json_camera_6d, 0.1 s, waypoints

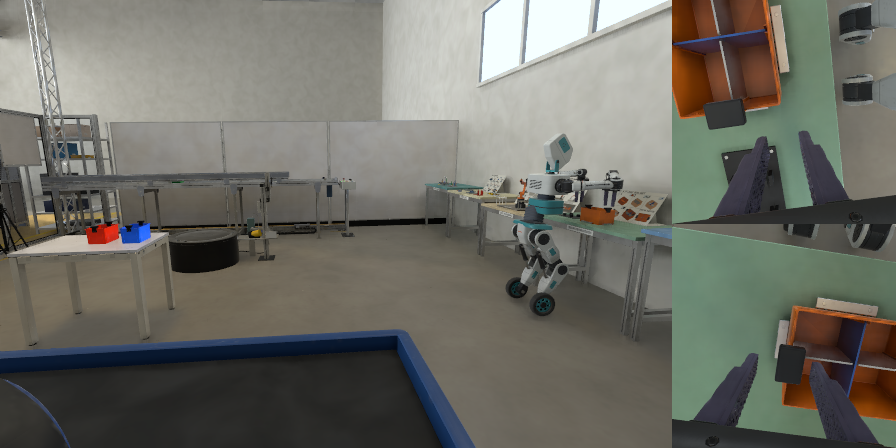R 2310 -163 2947, 2 98 18, -8 -18 98, 61. L 2223 -214 3188, 2 98 19, -100 3 -8, 36. Base. Camera 596, -1 -98 -19
{"right": {"position": [2.310, -0.163, 2.947], "rotation": [-0.996, 0.034, -0.080, -0.085, -0.182, 0.980], "gripper": 0.061}, "left": {"position": [2.223, -0.214, 3.188], "rotation": [0.084, 0.183, -0.979, -0.996, 0.030, -0.080], "gripper": 0.036}, "base": [0.000, 0.000, 0.000]}

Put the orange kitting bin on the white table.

{"right": {"position": [2.295, -0.170, 2.890], "rotation": [-0.996, 0.034, -0.082, -0.086, -0.177, 0.980], "gripper": 0.079}, "left": {"position": [2.227, -0.198, 3.132], "rotation": [0.071, 0.186, -0.980, -0.997, 0.024, -0.068], "gripper": 0.029}, "base": [0.000, 0.000, 0.000]}
